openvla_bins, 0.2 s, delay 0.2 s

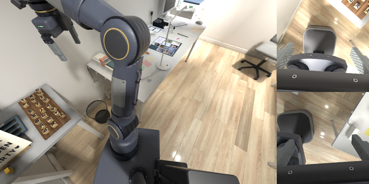R -279 -179 415, 0 56 83, 11 -82 56, 110. L -470 148 208, 0 56 83, 11 -82 56, 110. Base. Head -84 56. Camera 1478, 0 -56 -83

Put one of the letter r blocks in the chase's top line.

128 128 128 128 128 128 255 128 128 128 128 128 128 255 153 133 102 128 128
